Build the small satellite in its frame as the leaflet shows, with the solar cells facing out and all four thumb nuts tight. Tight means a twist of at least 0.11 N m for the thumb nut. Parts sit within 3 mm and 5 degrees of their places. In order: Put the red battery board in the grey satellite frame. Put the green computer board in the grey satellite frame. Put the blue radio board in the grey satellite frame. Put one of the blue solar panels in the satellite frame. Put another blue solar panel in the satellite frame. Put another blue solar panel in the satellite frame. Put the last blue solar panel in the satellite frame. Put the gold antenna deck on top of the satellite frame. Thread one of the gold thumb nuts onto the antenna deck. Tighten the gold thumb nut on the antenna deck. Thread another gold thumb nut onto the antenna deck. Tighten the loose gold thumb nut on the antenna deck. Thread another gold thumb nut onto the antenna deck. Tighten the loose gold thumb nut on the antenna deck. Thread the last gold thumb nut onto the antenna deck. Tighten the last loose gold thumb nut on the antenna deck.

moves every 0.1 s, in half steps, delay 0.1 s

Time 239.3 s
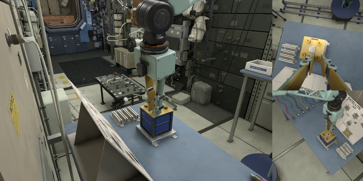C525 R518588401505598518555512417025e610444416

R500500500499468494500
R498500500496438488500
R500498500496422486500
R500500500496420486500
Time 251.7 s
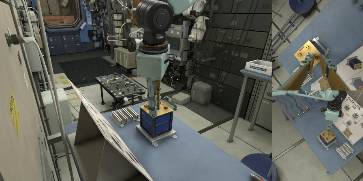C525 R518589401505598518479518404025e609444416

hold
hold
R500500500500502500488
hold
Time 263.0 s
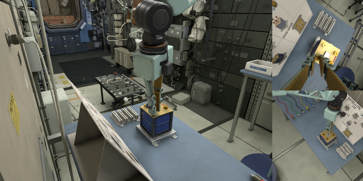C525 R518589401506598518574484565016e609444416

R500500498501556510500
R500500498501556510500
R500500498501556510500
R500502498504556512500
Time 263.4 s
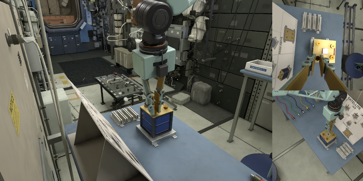C525 R518589401506598517595490528016e609444416

R498502498504556512500
R498500498503556510500
R498500498501556510500
R498500498502556512500
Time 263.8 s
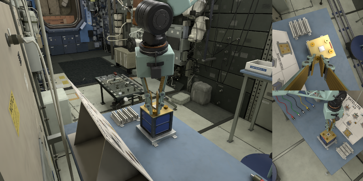C525 R518589401506598517599497486016e609444416

R498500500503540510500
hold
hold
R500500500498500500510
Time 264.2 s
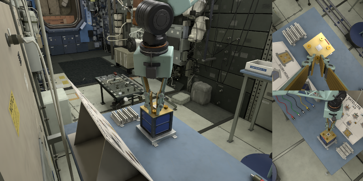C525 R518589401506598518596499474016e609444415

hold
R500500500500500500500
R500500500
hold
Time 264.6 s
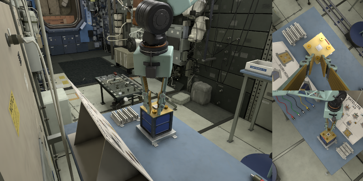C525 R518589401506598517596499473027e609444416

hold
hold
R500480500
R502458504498496500540
R512438517494484499540
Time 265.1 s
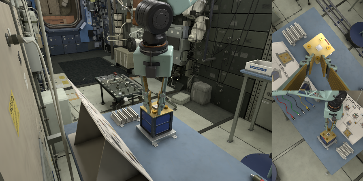C525 R518586401505598517597499474027e611442417

R521430534488470500540
R528428545484460500540
R532430548482456498540
R528442543484460498540
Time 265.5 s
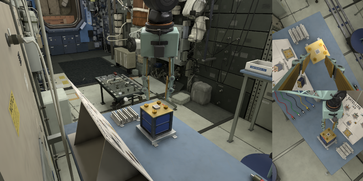C525 R523571408501600509600499498075e622426427

R523452537486466500538
R517466524490476499500
R510478517494486499500
R505490507
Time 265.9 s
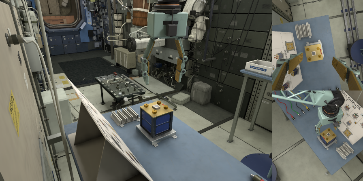C525 R527562415499600500598501522121e629417435

hold
R500500500502500498500
hold
hold
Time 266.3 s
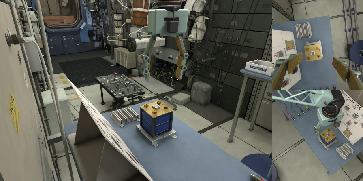C525 R528561416500600500597500523121e628417435

hold
hold
hold
hold
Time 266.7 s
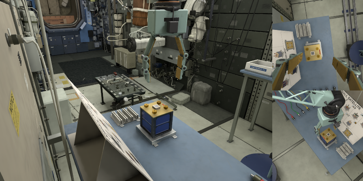C525 R528561416500600500597500523121e628418435

hold
hold
hold
hold
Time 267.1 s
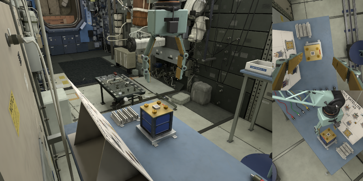C525 R528561416500600500597500523121e628418435

done
